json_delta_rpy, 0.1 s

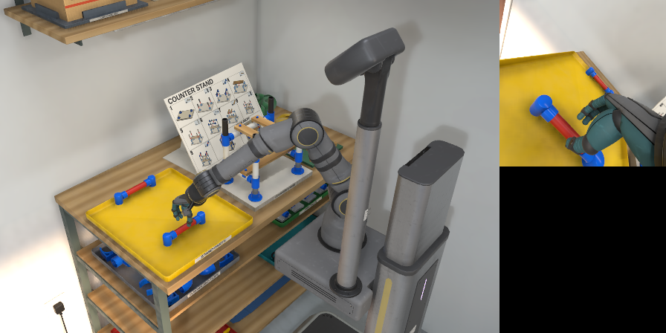R 444 302 55, 0 0 -100, 100 0 0, 33, tips 13 16 105, 18 62 106, 3 62 105. Base. Camera -541 1062 1097, 56 -60 -57, -73 -68 0

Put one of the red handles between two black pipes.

{"arm": {"position": {"x": -0.2, "y": 0.1, "z": -4.6}}}
